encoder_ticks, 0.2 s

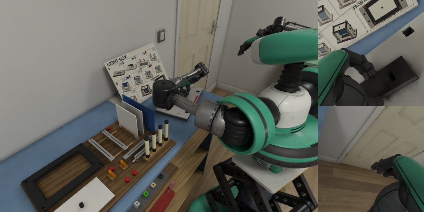R joints 12 109 21 122 97 -71 39, 446 -306 1132, 0 0 -100, 100 0 0, 96, tips 15 -12 123, 21 106 124, 4 106 125, -13 107 122, -28 104 102. L joints 98 27 -94 99 54 -98 107, 546 75 930, 0 0 -100, -80 -60 0, 37, tips 15 -20 124, 24 -72 125, 7 -72 125, -10 -42 56, -22 -42 51. Torso joints 231. Base. Camera -211 638 1554, 70 -38 -60, -48 -88 -1
2187,3290,2287,3431,3155,1246,2492,96,15,-12,123,21,106,124,4,106,125,-13,107,122,-28,104,102,3164,2355,984,3174,2667,931,3266,37,15,-20,124,24,-72,125,7,-72,125,-10,-42,56,-22,-42,51,231,0,0,2048

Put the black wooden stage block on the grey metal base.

2188,3290,2287,3431,3155,1245,2492,96,15,-12,123,21,106,124,4,106,125,-13,107,122,-28,104,102,3161,2356,982,3173,2664,933,3266,22,20,-59,110,21,-53,120,6,-52,118,-10,-43,56,-22,-42,51,231,0,0,2048
